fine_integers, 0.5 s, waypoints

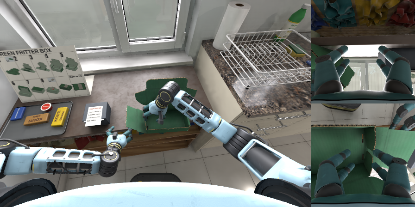R 432 23 814, 1 34 -94, -8 94 34, 48, tips 18 -35 131, 19 29 131, -19 29 131, -19 -30 130. L 367 180 776, 79 6 -61, -7 100 1, 68, tips 19 42 131, 19 -42 131, -19 -42 131, -19 42 131. Base. Head 0 56. Camera 123 1 1398, 56 0 -83, 0 -100 0
43152,2274,81409,-1150,30646,5441,4831,1844,-3506,13101,1857,2944,13054,-1857,2909,13053,-1857,-2962,13050,36680,18037,77605,-746,22320,483,6752,1894,4200,13100,1857,-4172,13084,-1857,-4210,13131,-1857,4157,13092,0,0,0,-3,9791

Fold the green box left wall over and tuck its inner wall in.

45409,-8984,77586,-1182,30677,84,6759,1832,-4131,13111,1857,4155,13081,-1857,4152,13079,-1857,-4158,13077,36777,18001,77536,-751,22325,489,6788,1890,4224,13100,1857,-4230,13095,-1857,-4182,13142,-1857,4198,13092,-4,4,0,-6,9790
